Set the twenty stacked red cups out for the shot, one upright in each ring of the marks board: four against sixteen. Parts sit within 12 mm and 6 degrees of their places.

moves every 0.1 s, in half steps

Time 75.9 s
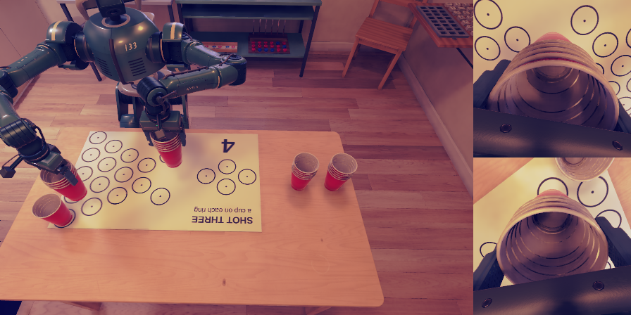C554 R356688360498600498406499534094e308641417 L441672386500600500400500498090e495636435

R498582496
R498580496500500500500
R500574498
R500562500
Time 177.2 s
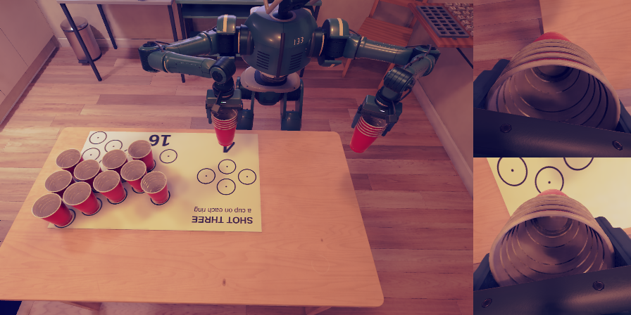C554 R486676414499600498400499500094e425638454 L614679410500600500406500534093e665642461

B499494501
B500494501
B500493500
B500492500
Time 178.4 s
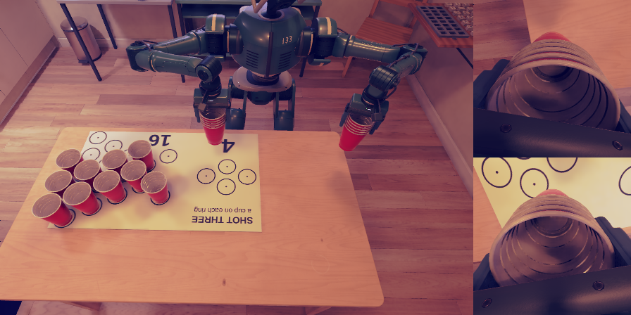C554 R476676415499600498400499500094e414638455 L603679412500600500406500534093e654642463

B499489500
B499489500
B499489500
B499489501
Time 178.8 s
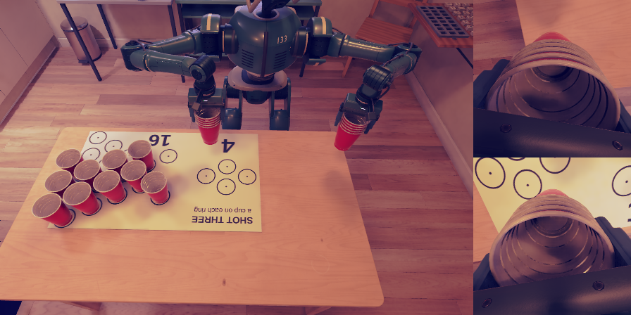C554 R471676416499600498400499500094e410638455 L599679413500600500406500534093e650642464

B499489501
B499489501
B499489500
B499489500
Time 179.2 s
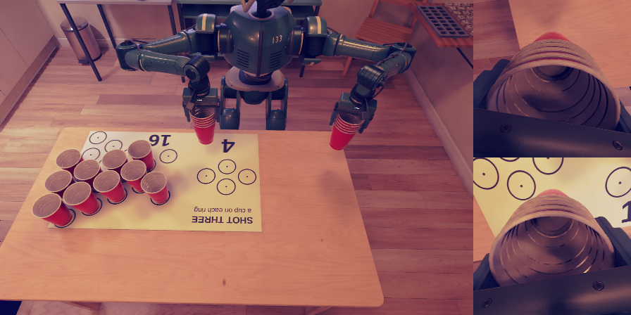C554 R467676416499600498400499500094e405638456 L595679413500600500406500534093e645642465

B499489500
B500490501
B500490501
B499490500
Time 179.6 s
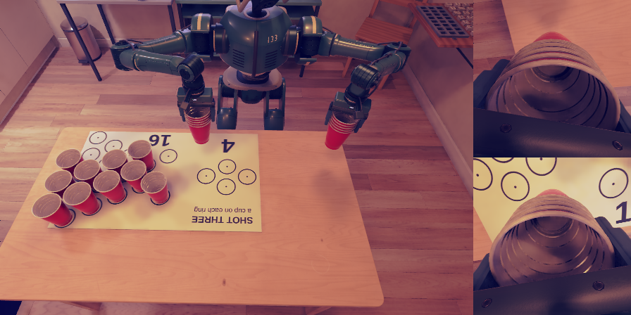C554 R463676416499600498400499500094e401638456 L590679414500600500406500534093e641642465

B499491500
B499492500
B499492501
B499492500
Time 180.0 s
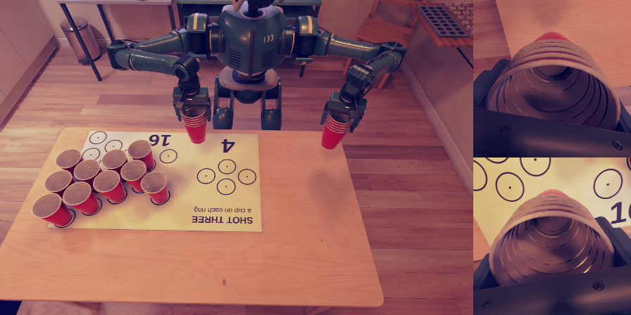C554 R460676417499600498400499500094e397638456 L587679414500600500406500534093e637642466

B500493500
B500493500
B500494501
B499495500
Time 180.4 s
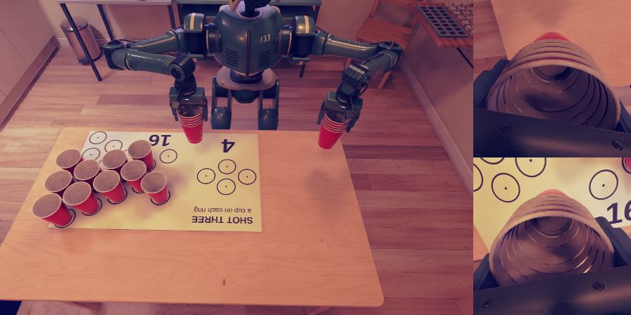C554 R456676417499600498400499499094e394638457 L584679415500600500406500533093e634642466

B499496500
B500496500
B500497500
B500498500
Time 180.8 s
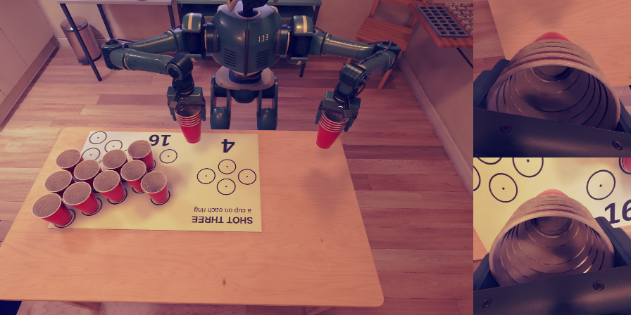C554 R455676417499600498400499499094e393638457 L582679415500600500406500533093e633642466

B500498500
hold
hold
B500497500
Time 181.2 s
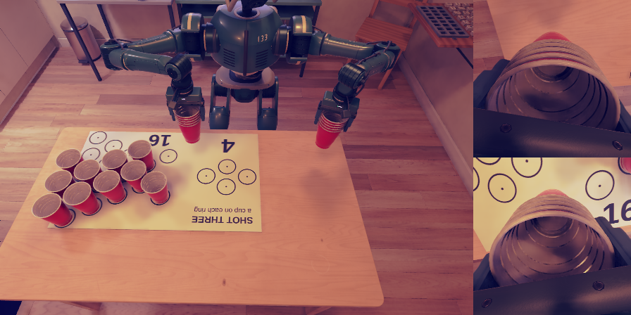C554 R454676417499600498400499499094e392638457 L582679415500600500406500533093e632642466

B499493501
B499488501
B499484501
B499481500
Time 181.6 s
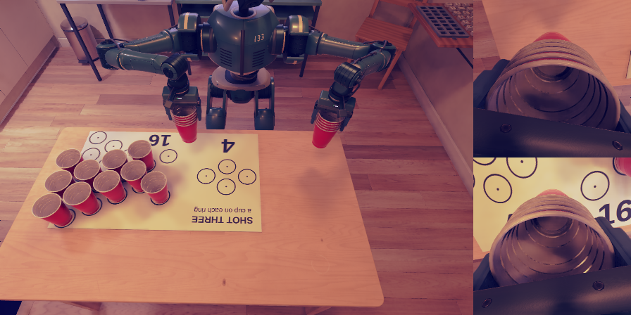C554 R450676418499600498400499499094e388638457 L578679415500600500406500533093e628642467

B498477501
B498474501
B498471501
B498469501
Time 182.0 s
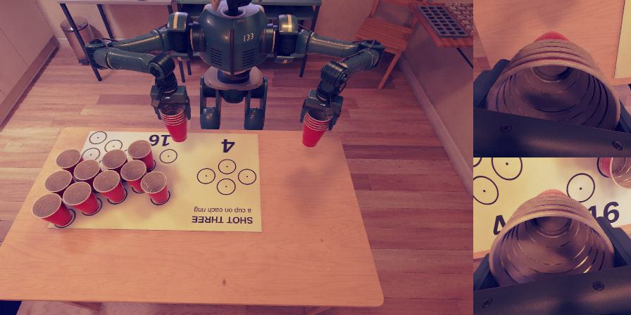C554 R440676419499600498400499499094e377638458 L567679417500600500406500533093e617642468

B497467502
B497465502
B497463501
B497461501
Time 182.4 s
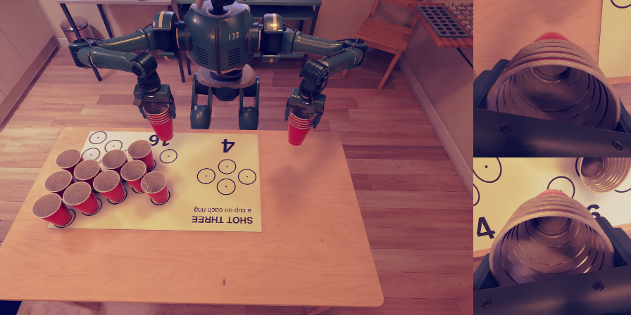C554 R425676420499600498400499499094e363638459 L553679419500600500405500533093e603642471

B497460502
B497460502
B497461502
B497461501
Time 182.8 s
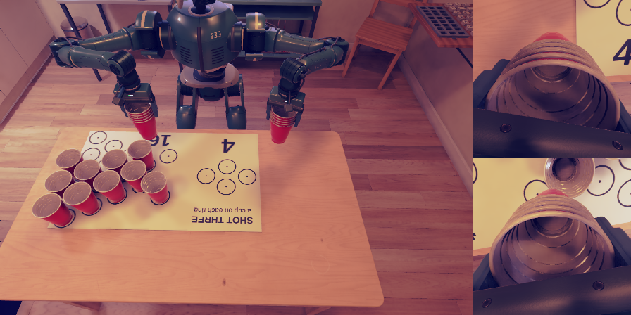C554 R409676421499600498400499498094e347638460 L537679421500600500405500532093e586642473

B497462501
B497463501
B498465502
B498466502
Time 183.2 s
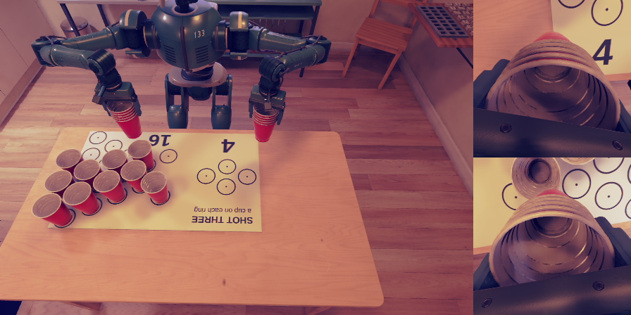C554 R394676423499600498400499498094e331638461 L521679422500600500405500532093e571642475

B498469502
B498471501
B498474501
B498478501
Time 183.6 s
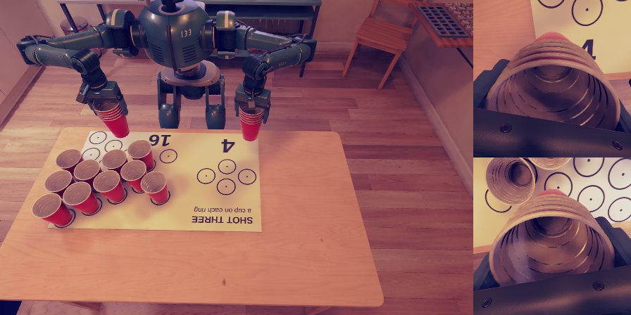C554 R382676423499600498400499497094e319638461 L509679424500600500405500531093e558642476

B498482501
B499485500
B499488500
B500492500
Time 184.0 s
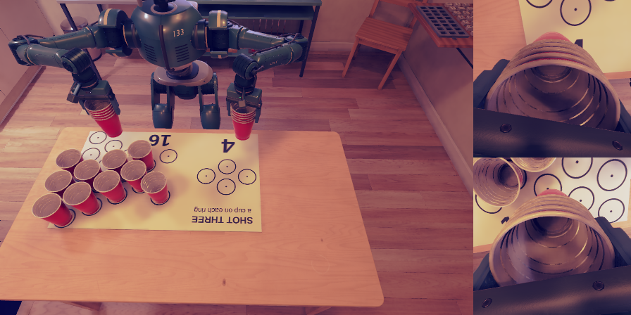C554 R375676424499600498400499497094e312638462 L503679424500600500405500531093e552642477

hold
hold
L502500500
hold
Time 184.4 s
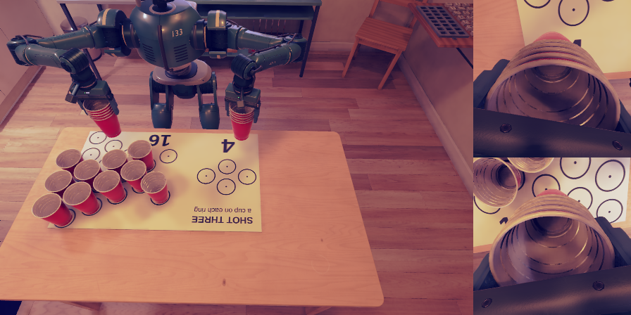C554 R374676424499600498400499497094e311638462 L502679424500600500405500531093e551642477

hold
hold
R498500498 L492500500
R494500496 L482500502500502500500
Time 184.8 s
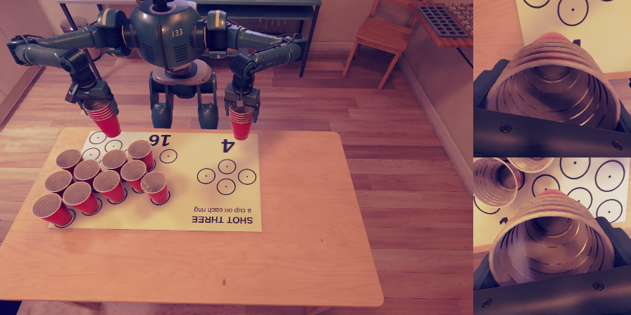C554 R374676424499600498400499497094e311638462 L501679424500600500405500531093e551642477

R490500492 L468500502500504500500
R488500490 L458500500500504500500
R484502488500502500500 L444504500500506500500
R478504486 L434506500500508500500
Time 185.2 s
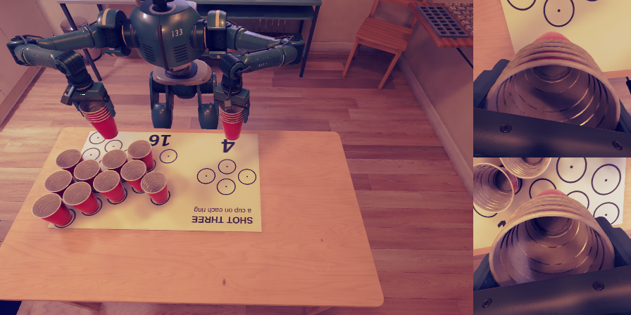C554 R371676421499600498400499498094e311638462 L491679425500600500406500535093e548641472

R474504484 L426504502500508500500
R472504482 L422502502500508500500
R470506480500502500500 L422500502500508502500e460486454
R470508480 L420500502500508502500
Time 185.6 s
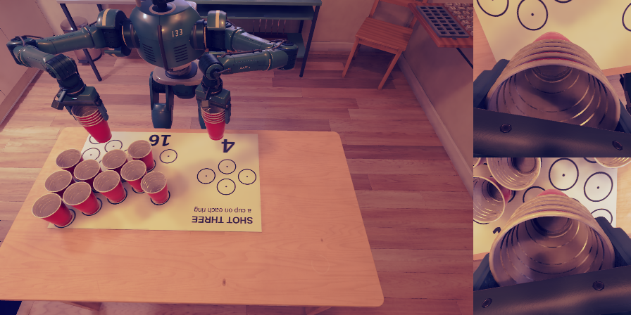C554 R365678417499600498400499499094e309639464 L475680425500600500408500540093e540640462

R470508480 L420498500500508500500
R472510480500502500500 L420498500500508500500
R474514480 L422500502500508500500
R476518482 L422502504500510502500
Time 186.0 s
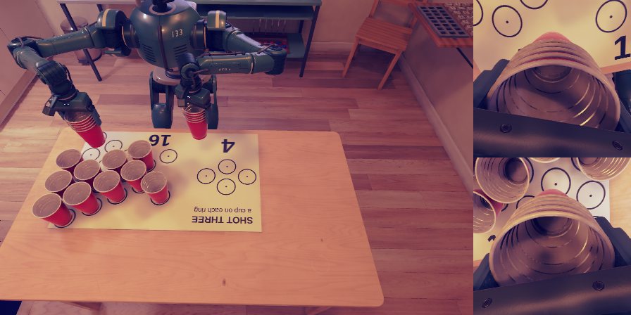C554 R359680413499600498400499500094e307641466 L458680426500600500411500546093e529638452

R480522484 L422504502500510502500
R484528486 L422504500500508500500e438488464
R490532492 L426502500500508500500
R496532498498502500500 L434500500500506500500
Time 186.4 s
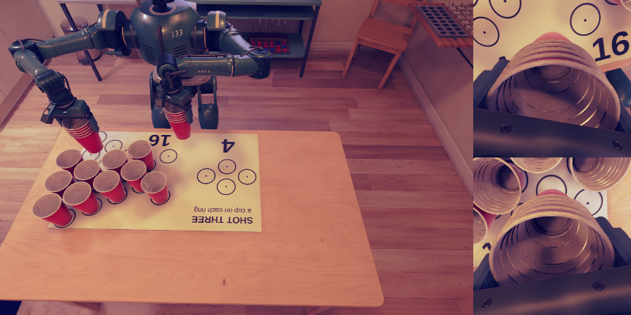C554 R356686411499600498400499500094e307644466 L442680426500600500414500551093e516636444

R500534500 L440502500500506502500
R500536502e498506502 L444504500500506502500
R500536500 L446508500500506500500
R500536500 L446512500498506500500
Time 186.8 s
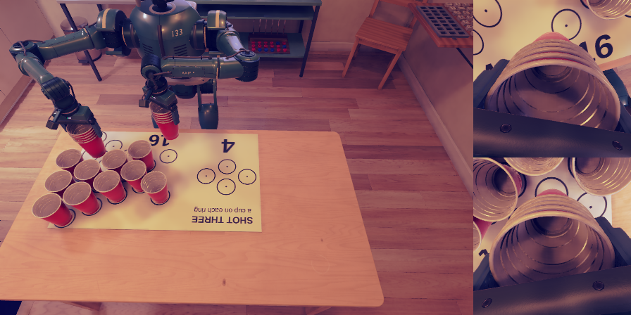C554 R356694411499600497400499501094e306646467 L431682426500600500416500555093e505635440

R500536500 L450522500498506500500
R500536498 L456530500500504500500
R500536498 L472542502
R500536498 L490552500500502502500
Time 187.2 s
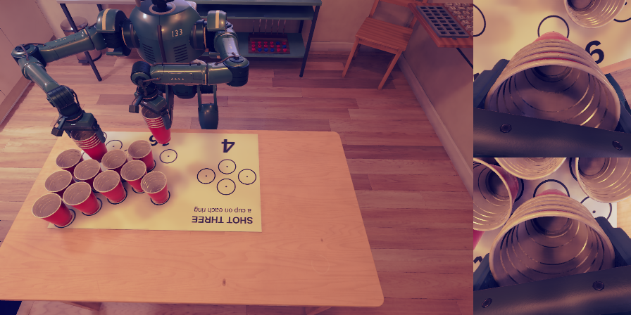C554 R356701411499600497400499501094e306649467 L423687426500600500418500557093e497638437

R500536500 L500558500
R500534502 L500560500
R500532502 L498560500e500524498
R502528500 L500558502
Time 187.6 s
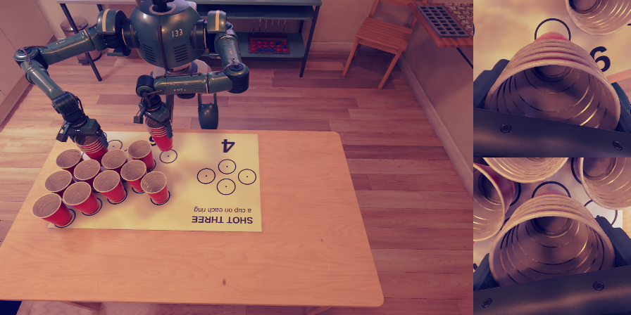C554 R356709411499600497400499501094e306651467 L423702426500600500418500557093e498645437

R502522500 L502556502
R500516500 L502556502
R500512498 L502548502
R500512500 L500538500
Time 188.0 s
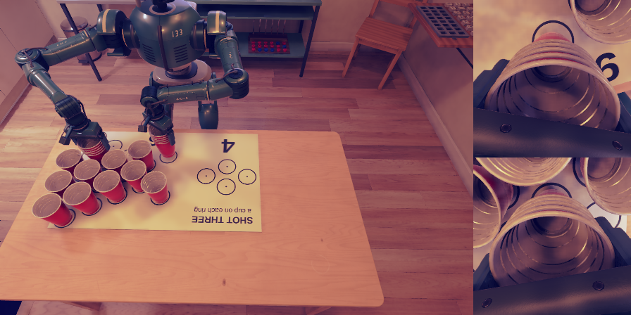C554 R356712411499600497400499501094e306653467 L423713427500600500418500557093e498651436

R500512500 L500528500
R500510500 L500520500
R500508500 L500516500
R500508500 L500512498
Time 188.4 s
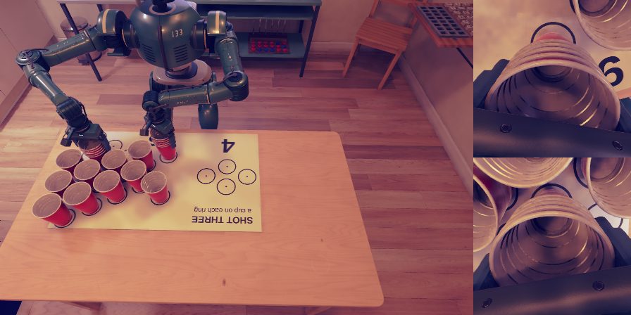C554 R356715411499600497400499501094e306654467 L423717427499600500418500557093e498653437

L500508498
L500502500
hold
hold
R500502500502500500506 L500500500500500500507
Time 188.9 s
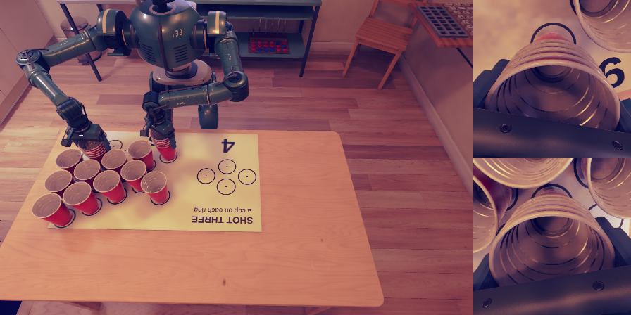C554 R356715411499600497400499501094e306654467 L423718427499600500418500558093e498654437

hold
hold
hold
hold
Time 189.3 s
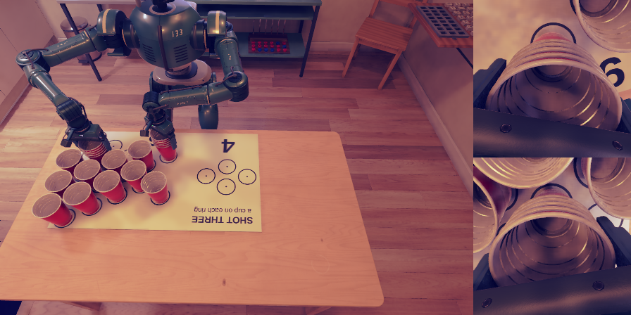C554 R356715411499600498400499501100e306654467 L423718427499600500418500558100e498654437

hold
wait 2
R500496498 L500494498
R500492498 L498488498
R500486500 L498480498
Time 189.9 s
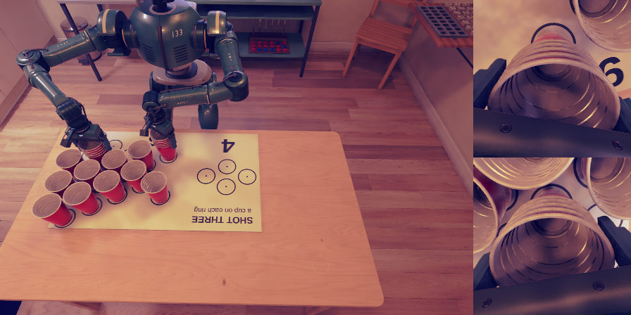C554 R356714410499600498400499501100e306654467 L423717426499600500418500557100e498653437

R498484502 L500476500
R498486502 L500480500
R500490502 L500486500
R500494500
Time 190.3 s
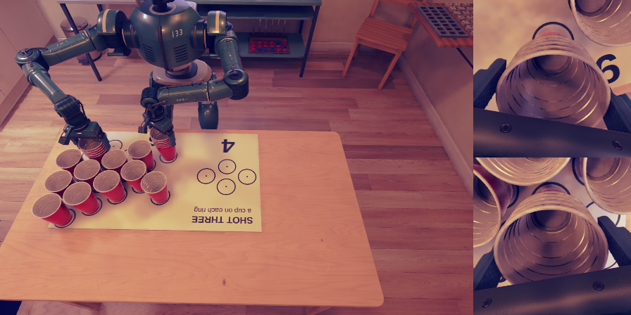C554 R356711411499600498400499501100e306653467 L423712426499600500418500557100e498652436

hold
hold
hold
R500500500500500500497 L500500500500500500497
R500500500500500500508 L500500500500500500496
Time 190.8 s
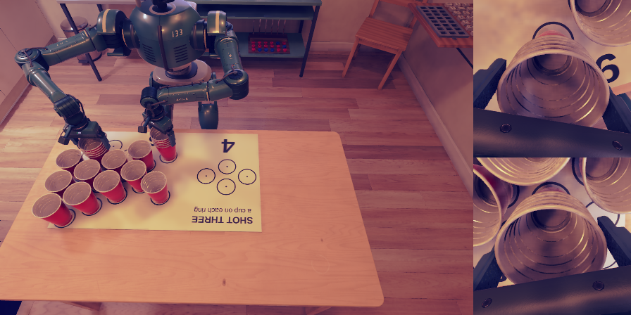C554 R356711411499600498400499501100e306653467 L423712426499600500418500558100e498651436

R500500500500500500497 L500500500500500500508
hold
R500500500500500500497
hold
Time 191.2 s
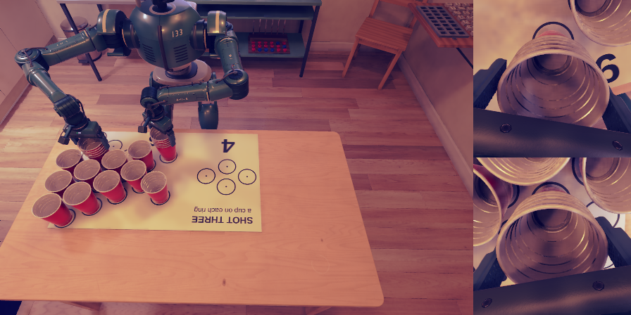C554 R356711411499600498400499501094e306653467 L423712426499600500418500558098e498651436

L500500500500500500497
hold
hold
L500500500500500500497
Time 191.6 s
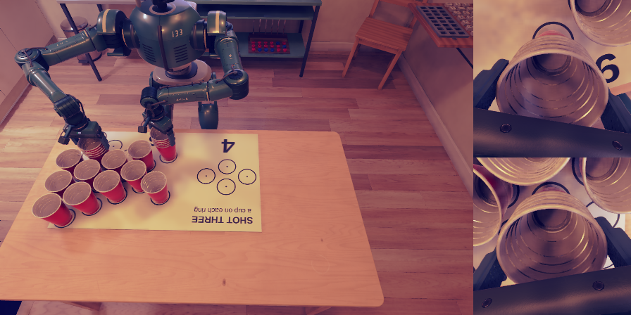C554 R356711411499600498400499501094e306653467 L423712426499600500418500558095e498651436

hold
hold
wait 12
R500496500 L500496498
R500492500e500490500 L500492498
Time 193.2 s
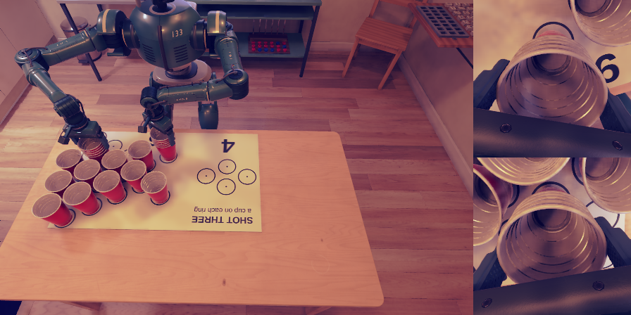C554 R356711411499600498400499501093e306653467 L423712426499600500418500558093e498651436

R500488498 L500488500
R500488498 L500488502
R502490498 L500490502
R502488500 L500488500
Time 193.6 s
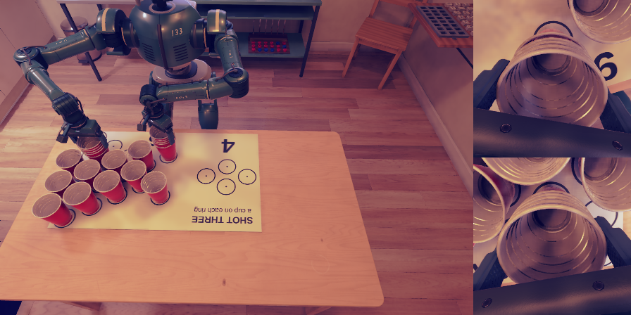C554 R356709410499600498400499501093e306651467 L423710426500600500418500558093e498650436

hold
hold
hold
R500496500e500508498 L500494500
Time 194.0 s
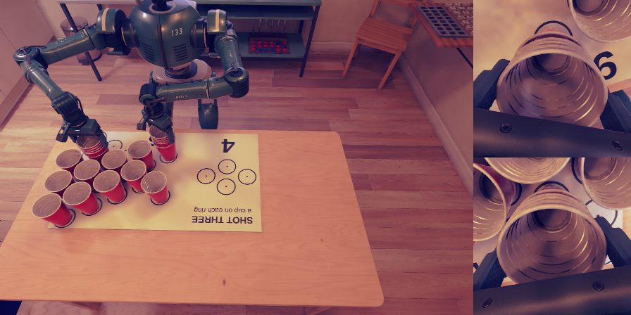C554 R356708411499600498400499501093e306651467 L423709426500600500418500558093e498649436

R500490502 L500484500
R498480500 L500470498
R498470500 L502456498
R498466498 L500452500
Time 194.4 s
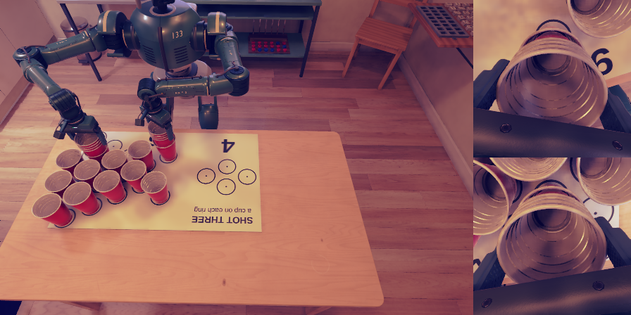C554 R356703411499600498400499501093e306651467 L423702426499600500418500558093e498648437

R500458496 L498446498
R500454498 L496442498
R500454502 L498442498
R498454502 L500446500
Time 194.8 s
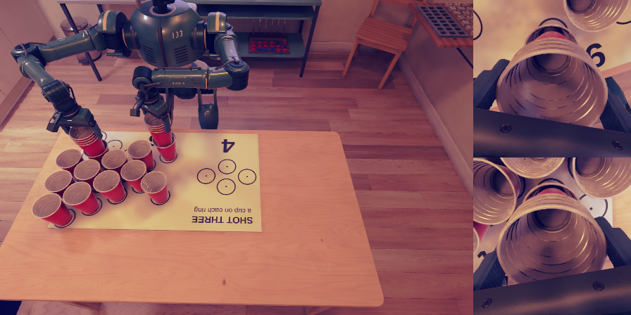C554 R356693411499600498400499501093e306648467 L423690426499600500418499557093e497642437

R498456500 L502448500e498466504
R500456500 L512452494500502498500
R504456502 L522460488500506498500
R510456504 L534474482500508500500
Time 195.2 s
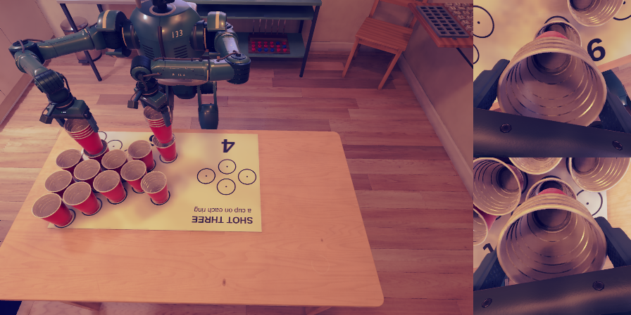C554 R356684411499600498400499501093e307644466 L426681424500600500420500560093e498636438

R516460508 L540486476500508500500
R524470514 L544494472500510500500
R532480518 L546498470500512500500
R538488522 L550500468500512500500
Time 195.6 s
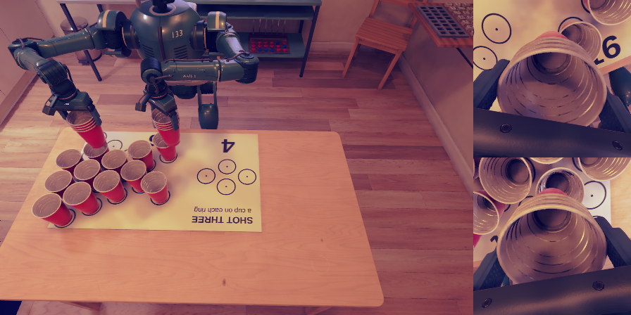C554 R362678414499600498400499501093e308642465 L435679418500600500425500566093e505637440

R540492522 L556500468500512500500
R542498522 L556498468500512500500
R544500524 L556498468500512500500
R542504526 L558500468500512500500
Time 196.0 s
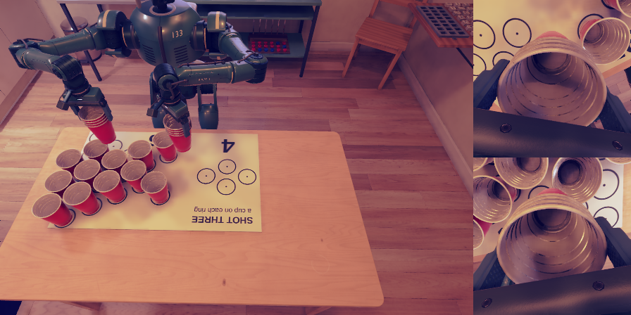C554 R371678419499600498400499501093e311641462 L447679411500600500431500572093e512639442

R540510526 L558504468500514500500
R536520524 L556502468498514500500e528500514
R528532518e508504492 L554502466498512498500e524498514
R518542510 L550504470500510498500e522502512
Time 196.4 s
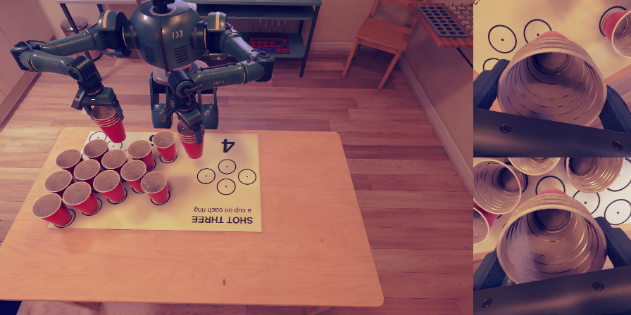C554 R378683423499600498400499501093e313641459 L459680404500600500438500579093e519639445

R510546504 L544512476500510500500
R504550500 L534528482500508500500
R500552500 L524542486500506500500
R500550500 L512554492
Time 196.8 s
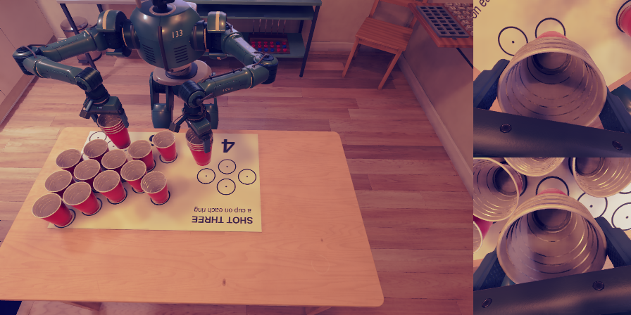C554 R379694423499600498400499501093e313645459 L466686400500600500442500582093e522643446

R500550500 L502562498
R500550500 L500564500
R500550500 L500562498
R500546500 L502562498e504522502
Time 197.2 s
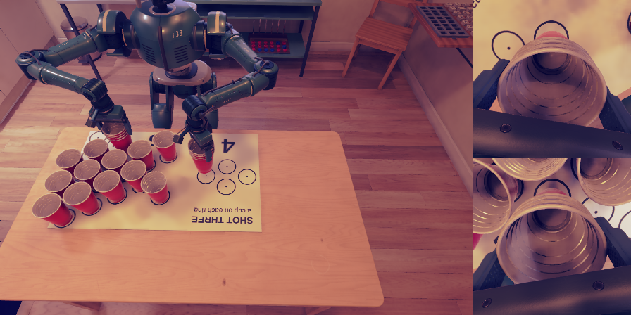C554 R379704423499600498400499501093e313650459 L466700400500600500442500582093e523649446

R500542500 L502564500
R500534502 L502556500
R500526502 L500546500
R498520502 L500534498500500500497
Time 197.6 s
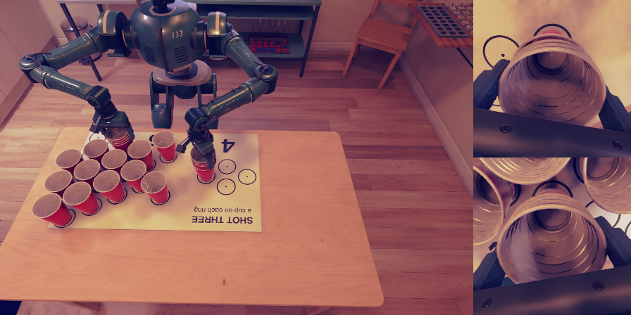C554 R379711423499600498400499501093e313653459 L467711400500600500442500582093e523654447

R496516502 L498524498500500500496
R498512500 L498518500500500500508
R500510500 L498518500
L500516500
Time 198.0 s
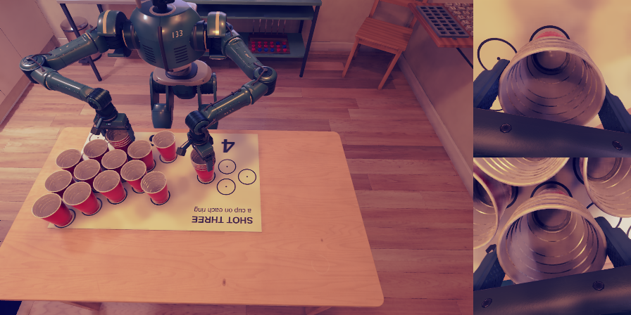C554 R378713424499600498400499501093e312655459 L466713400499600501443498582093e523656446

L502512498
R500500498
hold
hold
hold
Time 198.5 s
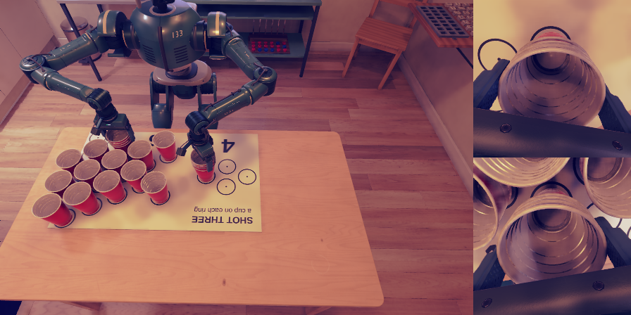C554 R378714423499600498400499501093e312655459 L466714400499600501443499582093e523656446

R500500500500498500507 L502508500498500498514
L502508500498500498507
L502506498
hold
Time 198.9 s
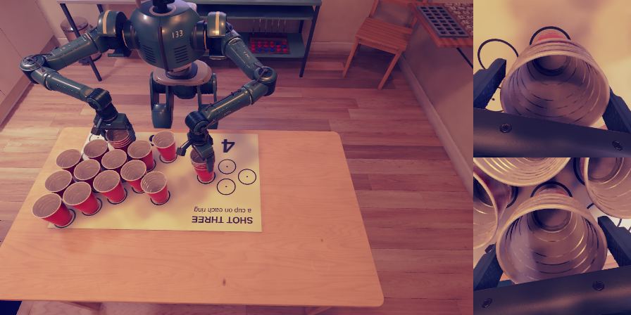C554 R378714424499600498400499500100e312655459 L466714400499600500443500582100e523656446

hold
hold
R500496498 L502500500
R500490498 L504496502
R500486500 L504492502
